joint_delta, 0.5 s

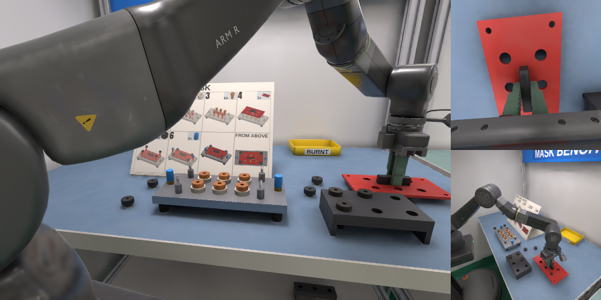R joints 34 68 41 0 71 50, 606 -453 35, 0 0 -100, -99 -10 0, 14. Torso joints 477. Base. Camera -9 -212 265, 92 28 -28, 28 -96 -2

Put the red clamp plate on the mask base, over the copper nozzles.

R467365629500505533486 B500500500
